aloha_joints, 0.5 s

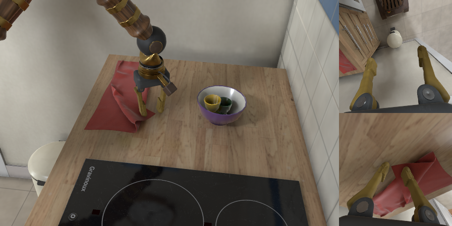R joints 141 28 -43 98 18 -37 -91, 337 -581 23, 0 0 -100, -47 88 0, 32. L joints 151 -10 42 78 -14 -73 46, 428 -40 248, 0 1 -100, 0 100 1, 100. Torso joints 399. Camera -428 -702 640, 77 7 -63, 11 -99 3
[2.627, -0.174, 0.737, 1.367, -0.247, -1.277, 0.797, 1.00, 2.454, 0.482, -0.746, 1.703, 0.313, -0.646, -1.584, 0.32, 0.399]

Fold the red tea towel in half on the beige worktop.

[2.624, -0.177, 0.737, 1.361, -0.247, -1.280, 0.797, 1.00, 2.421, 0.496, -0.729, 1.689, 0.314, -0.633, -1.577, 0.32, 0.399]
